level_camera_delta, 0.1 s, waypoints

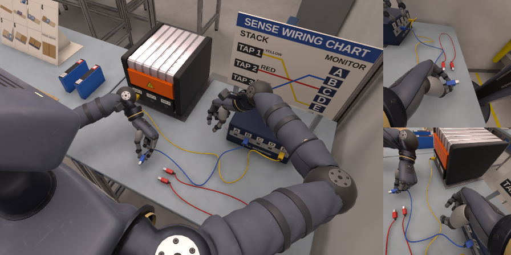R 76 687 521, -33 89 -31, -38 18 91, 12, tips 15 28 124, 15 67 125, 6 43 74, -10 40 66, -22 39 59. L -171 787 457, -21 73 -65, -97 -6 24, 1, tips 15 -36 125, 16 -59 126, 7 -44 64, -10 -41 57, -21 -41 52. Base. Camera 1692, 0 80 60, 100 -1 0

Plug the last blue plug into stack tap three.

R500500500500500500499t500500500i500500500m500500500r500500499l501500500 L501483507500470511499t502483494i502516494m500499499r500500500l500500500 B500500500
